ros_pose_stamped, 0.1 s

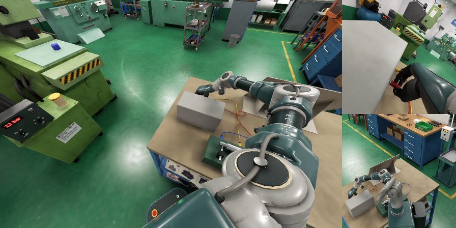R 502 -486 49, 1 16 -99, 79 60 11, 9, tips 15 34 124, 24 59 125, 6 58 125, -10 43 56, -22 42 51. Base. Head -30 52. Camera 118 -44 617, 53 -30 -79, -50 -87 0
pose: {position: {x: 0.5015, y: -0.4856, z: 0.0490}, orientation: {x: -0.440, y: -0.894, z: -0.075, w: 0.032}}
gripper: {position: 0.0089}
thumb: {thumb_x: 0.0153, thumb_y: 0.0341, thumb_z: 0.1243}
index: {index_x: 0.0239, index_y: 0.0586, index_z: 0.1247}
middle: {middle_x: 0.0058, middle_y: 0.0575, middle_z: 0.1253}
ring: {ring_x: -0.0105, ring_y: 0.0426, ring_z: 0.0557}
little: {little_x: -0.0219, little_y: 0.0419, little_z: 0.0505}
base: {forward: 0.0000, left: 0.0000, turn_left: 0.000}
head: {pan: -0.522, tilt: 0.909}

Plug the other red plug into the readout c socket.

pose: {position: {x: 0.4994, y: -0.4827, z: 0.0498}, orientation: {x: -0.440, y: -0.894, z: -0.075, w: 0.032}}
gripper: {position: 0.0000}
thumb: {thumb_x: 0.0154, thumb_y: 0.0491, thumb_z: 0.1193}
index: {index_x: 0.0229, index_y: 0.0527, index_z: 0.1227}
middle: {middle_x: 0.0054, middle_y: 0.0490, middle_z: 0.1214}
ring: {ring_x: -0.0102, ring_y: 0.0425, ring_z: 0.0559}
little: {little_x: -0.0214, little_y: 0.0415, little_z: 0.0511}
head: {pan: -0.520, tilt: 0.908}
